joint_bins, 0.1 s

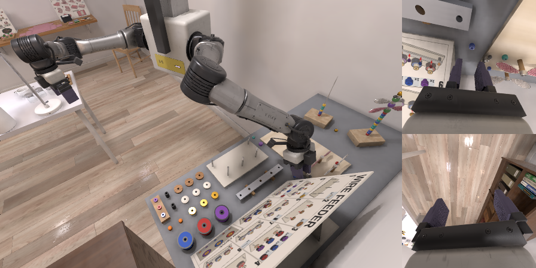R joints 95 21 -72 84 -88 110 -116, 559 -81 1087, 0 0 -100, 0 100 0, 94. L joints 106 28 113 103 108 46 108, 235 744 856, 13 38 -91, -95 32 0, 29. Torso joints 329. Base. Camera 693 727 1450, -50 -48 -72, -61 79 -10

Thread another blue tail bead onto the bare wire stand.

128 128 128 128 128 128 128 255 128 128 128 128 128 128 128 77 128 128 128 128
